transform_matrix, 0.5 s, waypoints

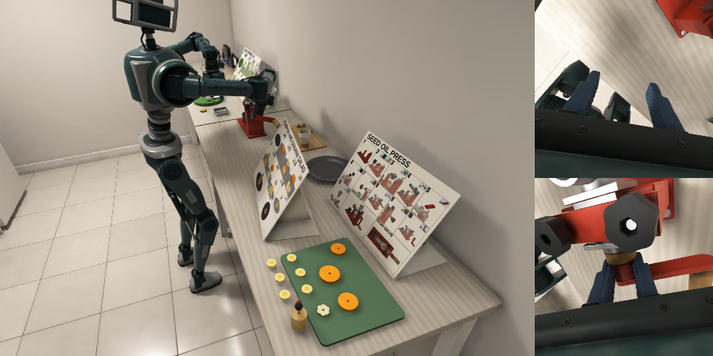R 452 -87 131, -34 7 -94, 92 -20 -35, 23. L 300 51 232, 1 0 -100, 39 -92 1, 60. Base. Camera -249 -1486 785, 39 74 -55, 87 -50 -5
right matrix: 0.207 0.916 -0.344 0.452 0.978 -0.195 0.070 -0.087 -0.003 -0.351 -0.936 0.131; gripper: 0.023
left matrix: 0.922 0.387 0.009 0.300 0.387 -0.922 -0.002 0.051 0.007 0.006 -1.000 0.232; gripper: 0.060
base: 0.000 0.000 0.000

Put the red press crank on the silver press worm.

right matrix: 0.207 0.695 -0.689 0.452 0.978 -0.147 0.145 -0.087 -0.001 -0.704 -0.710 0.131; gripper: 0.000
left matrix: 0.922 0.387 0.009 0.299 0.387 -0.922 -0.003 0.051 0.007 0.006 -1.000 0.233
